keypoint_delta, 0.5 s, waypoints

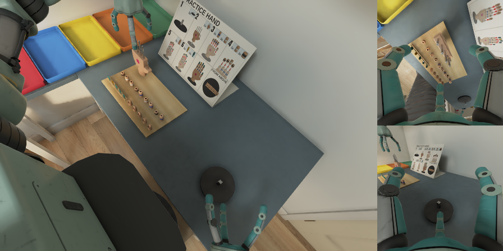R 179 526 34, 16 0 99, 86 50 -14, 142, tips 0 -82 147, 71 41 147, -71 41 147. L -158 467 632, 0 100 -1, 75 0 66, 124, tips 0 70 147, 61 -35 147, -61 -35 147. Base. Camera 690, 10 88 46, 99 -11 0

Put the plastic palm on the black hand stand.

R500500500i500500500m500500500 L505556504476500478522501523t500488500i482510500m518510500 B500500500
